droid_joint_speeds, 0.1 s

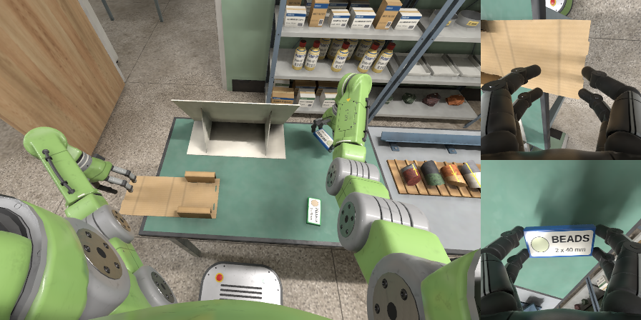R joints 11 49 -5 60 134 129 93, 650 -305 927, 1 0 -100, 86 51 1, 93, tips 18 -56 147, 18 53 147, -18 54 147, -18 -55 147. L joints 47 -13 81 30 74 -147 -73, 379 438 930, 0 -33 -94, -2 94 -33, 54, tips 18 35 146, 18 -35 146, -18 -35 146, -18 35 146. Torso joints 766. Base. Head 4 58. Camera 104 5 1598, 52 4 -85, 7 -100 0

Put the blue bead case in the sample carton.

[-0.05, -0.64, 0.46, 0.73, -0.82, 1.09, -1.09, 0.38, 0.000, 0.000, 0.000, 0.000, 0.000, 0.000, 0.000, 0.000, 0.000, 0.000, 0.000, 0.000, -0.01, 0.01, -0.01, 0.00, 0.00, 0.00, 0.00, 0.57, 0.000, 0.000, 0.000, 0.000, 0.000, 0.000, 0.000, 0.000, 0.000, 0.000, 0.000, 0.000, 0.000, 0.000, 0.000, 0.00, 0.00, 0.00]
